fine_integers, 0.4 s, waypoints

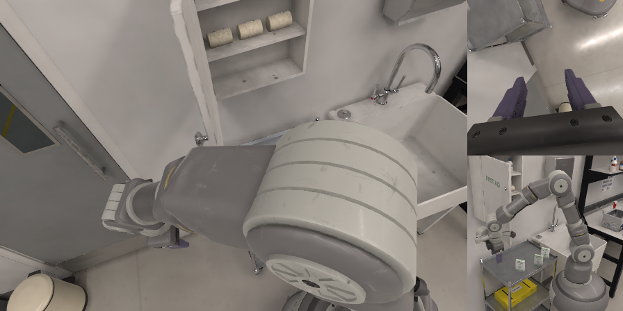R 467 -19 422, 3 -21 -98, -52 83 -20, 60. Camera 188 97 997, 36 -50 -79, -88 -45 -12
46651,-1915,42219,8446,-29719,3330,6000

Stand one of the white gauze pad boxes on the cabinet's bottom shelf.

39904,-2480,26541,11465,-30398,1314,6000
